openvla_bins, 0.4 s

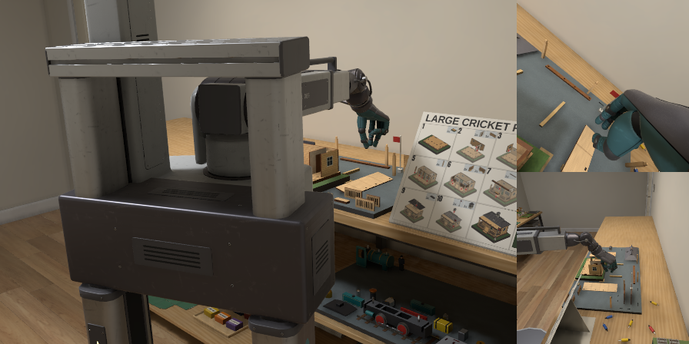R 340 -88 1787, 4 96 28, 74 -22 64, 15, tips 15 33 122, 24 63 123, 7 62 122, -8 32 78, -18 32 70. Base. Camera 550, -5 -96 -27

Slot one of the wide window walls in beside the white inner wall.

200 133 120 128 130 127 42 128 128 128 128 128 128 128 128 128 128 128 128 128 128 128 128 128 128
